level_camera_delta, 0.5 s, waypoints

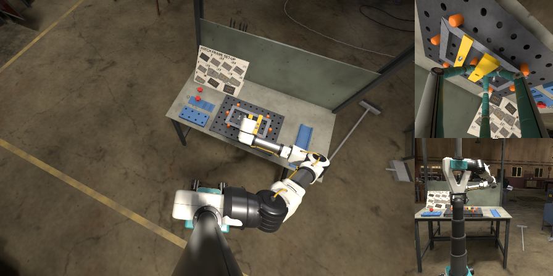R 278 1071 518, 20 87 44, -93 3 37, 18, tips 0 -28 198, 3 8 196, -4 9 196. Base. Camera 2040, 0 93 36, 100 1 0

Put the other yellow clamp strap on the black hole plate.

R457514570502505499521t500540485i468475478m531476479
